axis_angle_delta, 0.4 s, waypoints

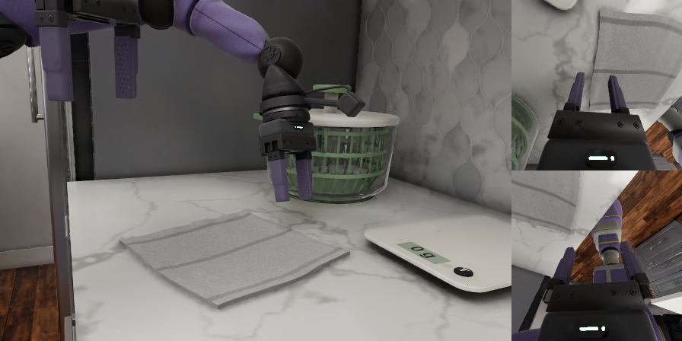R 324 48 193, 0 0 -100, 0 -100 0, 68. L 433 288 57, 23 -24 -94, -44 -89 12, 36. Camera 583 -249 202, -35 91 -21, 93 36 3

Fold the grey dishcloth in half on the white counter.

right position: 0.0 0.0 0.0; rotation: 0.71 -0.70 0.03 0.1
left position: -0.3 0.0 -4.2; rotation: -0.94 -0.33 -0.02 0.5
